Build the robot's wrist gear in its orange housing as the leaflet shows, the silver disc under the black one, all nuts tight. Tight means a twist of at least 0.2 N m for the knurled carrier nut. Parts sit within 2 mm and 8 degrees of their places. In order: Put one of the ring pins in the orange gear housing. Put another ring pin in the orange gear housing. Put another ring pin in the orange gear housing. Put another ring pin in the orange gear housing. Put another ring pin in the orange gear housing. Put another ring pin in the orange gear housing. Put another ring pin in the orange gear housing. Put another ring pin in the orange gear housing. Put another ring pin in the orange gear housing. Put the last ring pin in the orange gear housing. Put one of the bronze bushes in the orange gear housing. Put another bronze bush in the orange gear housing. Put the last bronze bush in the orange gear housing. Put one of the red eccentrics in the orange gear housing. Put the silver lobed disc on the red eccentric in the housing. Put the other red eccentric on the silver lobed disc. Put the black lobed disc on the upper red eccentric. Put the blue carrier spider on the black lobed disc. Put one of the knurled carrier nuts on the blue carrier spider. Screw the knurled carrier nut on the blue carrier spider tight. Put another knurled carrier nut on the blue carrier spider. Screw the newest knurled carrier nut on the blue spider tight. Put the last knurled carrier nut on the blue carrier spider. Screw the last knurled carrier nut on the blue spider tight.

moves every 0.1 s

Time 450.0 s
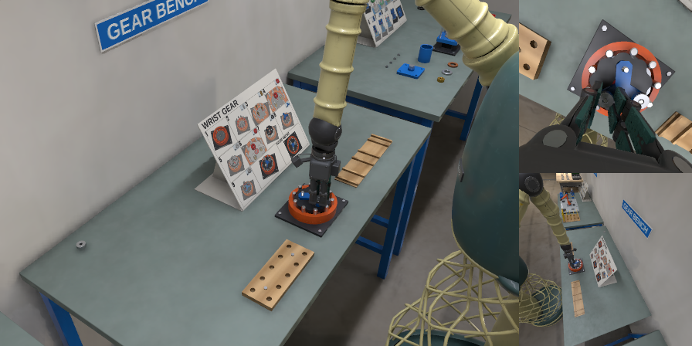C538 R546739519500600498533501595022e568564538

hold
hold
R500500500500500500514
R500500500500500500513
hold
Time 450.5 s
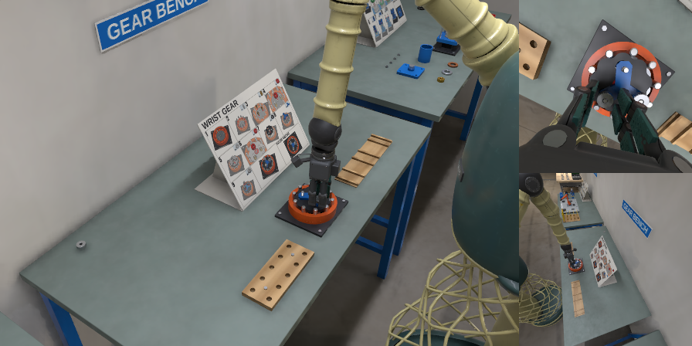C538 R546739519500600498532501595035e568564538

hold
hold
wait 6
R500494500
R499486499
R496475498
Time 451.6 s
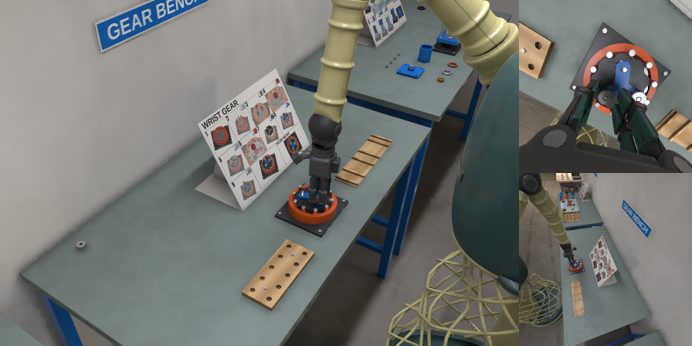C538 R545735519500600498533501595035e570562540

R489469496500501500500
R476475492500502500500e513495528
R465488487500503500505
R458496485500503500500
R457499485500503500500
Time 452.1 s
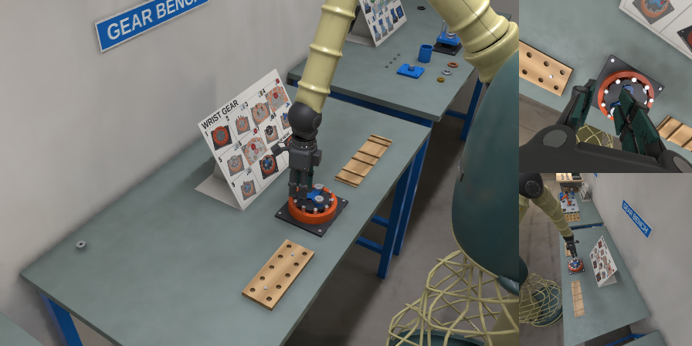C538 R529726513500600499537501593040e574561550

R458498485500503500500e485517504
R459498485500503500500
R458499486500503500500
R457499485500503501500
R458499484500503501500e485517493
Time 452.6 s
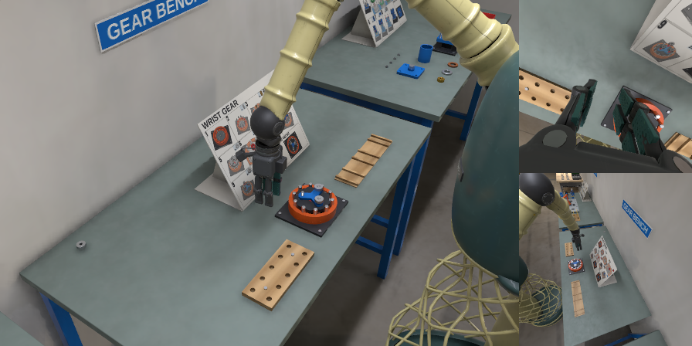C538 R506725505501600499542501591040e565570550

R459498485500503501500
R458499485500503501500
R458500485500503501500e483520490
R458500484500503501500
R459499485500503501505
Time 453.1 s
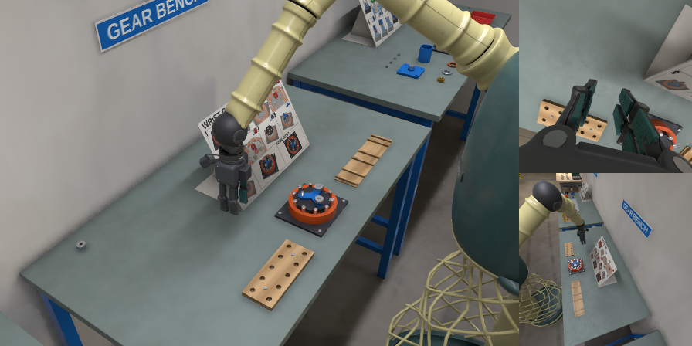C538 R483724497500600499547500588040e556581545

R460499486500503500500
R459499485500503501500e484523486
R458499485500503501497
R459500486501503501500
R459499486501504501500e484527483
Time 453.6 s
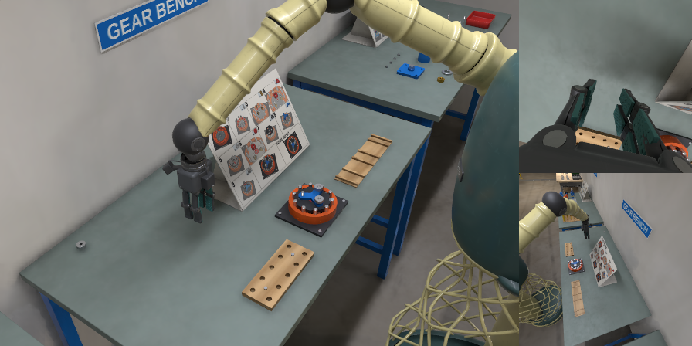C538 R460724490501600500552500585042e547595536

R460499486500503501500
R466500488500502501500
R473500490500502501500
R481499493
R489499496500501501505
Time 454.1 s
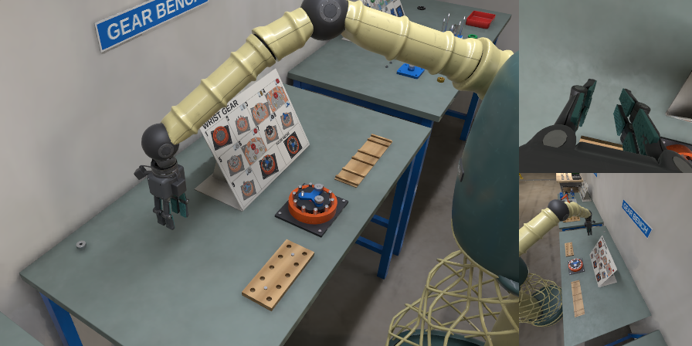C538 R445724484501600500556500583043e541608528

R495499499
hold
R500500500500500500497
hold
hold
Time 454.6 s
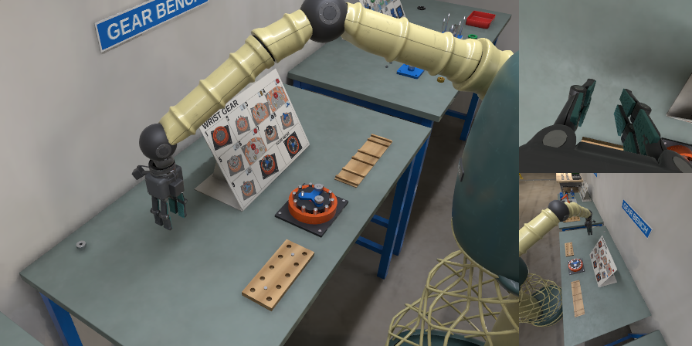C538 R444724484500600500556500583044e540609528

hold
hold
R501499501
R501500502
R500500501 B500500502
R500500501 B500500503
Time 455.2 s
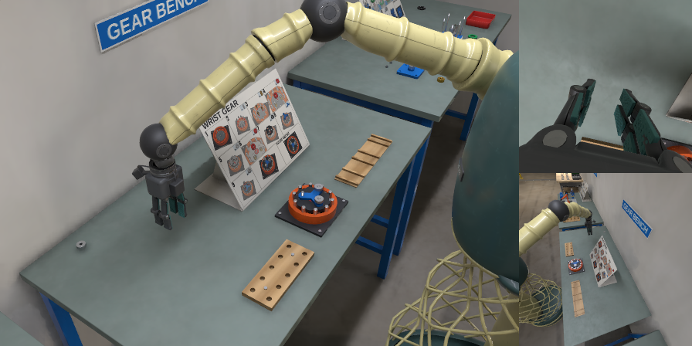C538 R444724484500600500556500583044e540608528

R500500502 B500500503
R500499504500501500500 B500500504
R501499505 B500500506
R501500505 B500500506
R501500506500501500500 B500500506
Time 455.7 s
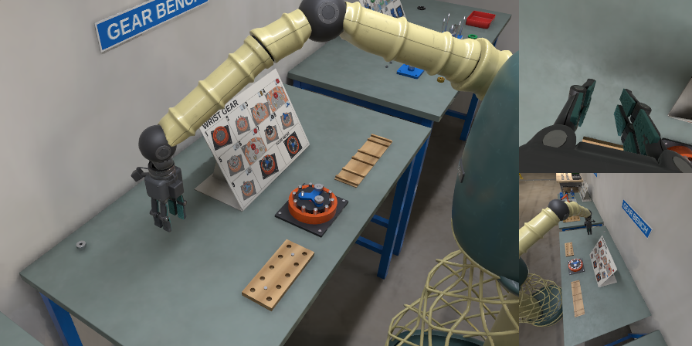C538 R444724482500600500555500583044e539608527

R501500509 B500500507
R501499511500501500500 B500500509
R501499510501502500500 B500500509
R501499511 B500500510
R502500514500502500500 B500500511
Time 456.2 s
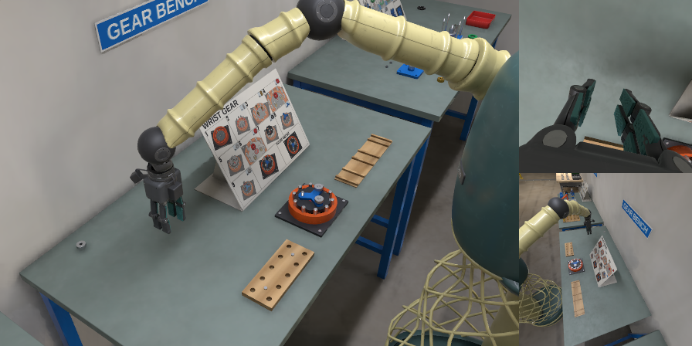C538 R443723480500600500555500584044e538606525

R502500516 B500500511
R502500517500502500500e502498514 B500500512
R501500517500502500500 B500500513
R501500518500502500500 B500500514
R502500519500503500500 B500500514
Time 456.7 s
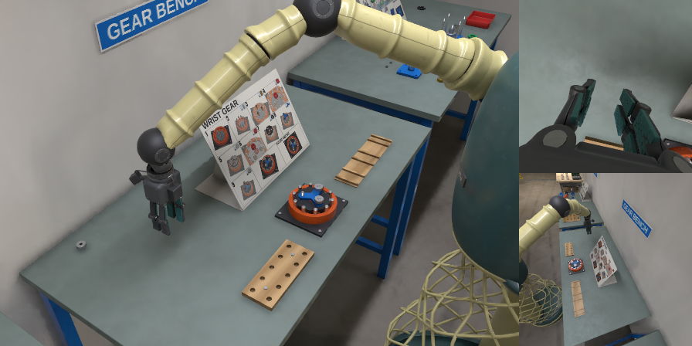C538 R443724479500600500554500584044e536605526

R503500520500503500500 B500500515
R502499522500503500500 B500500515
R502499523500503500500 B500500516
R502500524500503500500 B500500517
R502500524500503500500e503497517 B500500518
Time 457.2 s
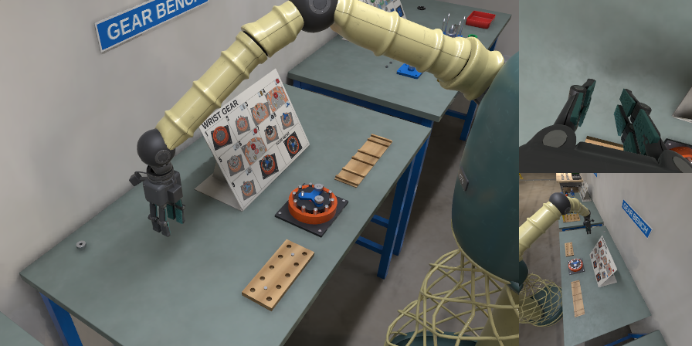C538 R443724478500600500554500584044e534602525

R502500525500503500500 B500500518
R503500527500503500500 B500500519
R502498528501504500500 B500500519
R503499528501504500500 B500500520
R503500529500504500500e503496521 B500500521
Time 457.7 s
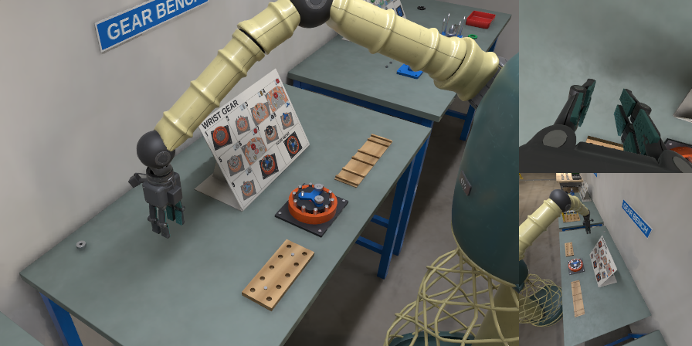C538 R443723477499600500553500585044e531598524

R502500530500504499500 B500500521
R502500532500504499500 B500500521
R502499533500504500500 B500500522
R503499533500504500500 B500500522
R504499532500504500500e504494522 B500500522
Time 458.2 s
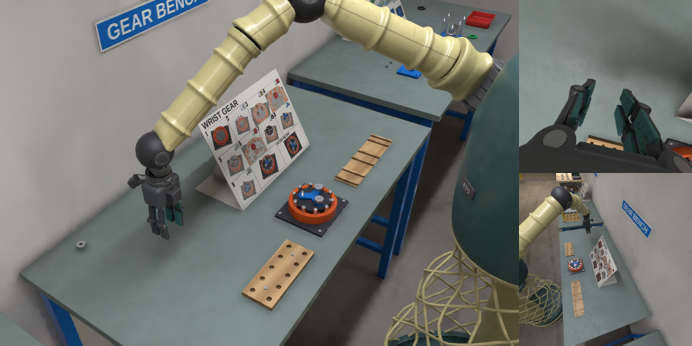C538 R443723476500600500553500585044e528596524

R503500534500505500500 B500500523
R502500535501505500500 B500500524
R502500535501504500500 B500500524
R503499535500504500500e505495524 B500500524
R504499537500505500500 B500500524
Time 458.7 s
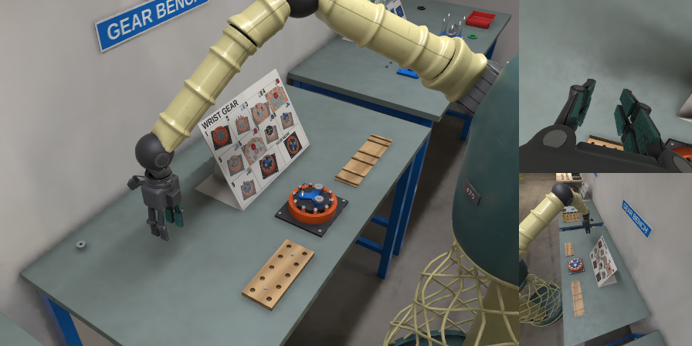C538 R443723475500600500552500585044e525592524

R503500538500505500500 B500500524
R503500536500505500500e505496524 B500500524
R503499536501505500500 B500500525
R503500537501504500500 B500500525
R502499537500504500500 B500500525
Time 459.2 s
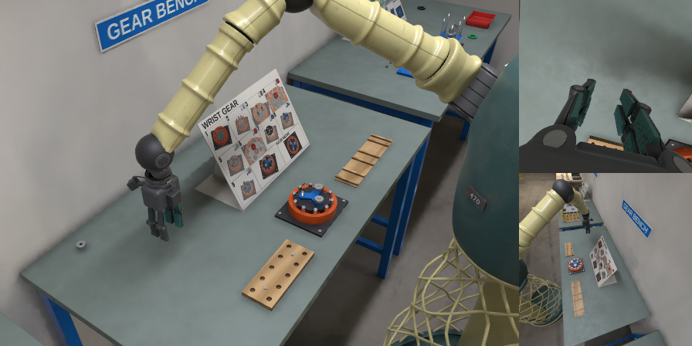C538 R443723474499600500552500585044e522589523

R503500538500505499500e505497527 B500500525
R503500539500505499500 B500500525
R503500539500505500500 B500500526
R503499538500505500500 B500500526
R503499538501505500500e506496525 B500500525
